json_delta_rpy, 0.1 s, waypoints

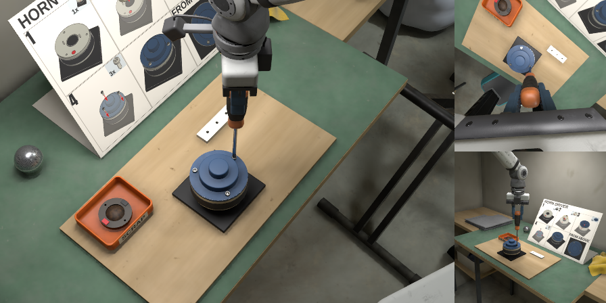R 514 215 246, 0 0 -100, 91 -42 0, 29. Camera 0 494 1014, 48 -24 -84, -45 -89 1

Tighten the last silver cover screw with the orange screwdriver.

{"arm": {"position": {"x": -0.9, "y": 0.0, "z": 0.8}, "rotation": {"roll": 0.0, "pitch": 0.0, "yaw": -20.0}, "grip": 0.00}}
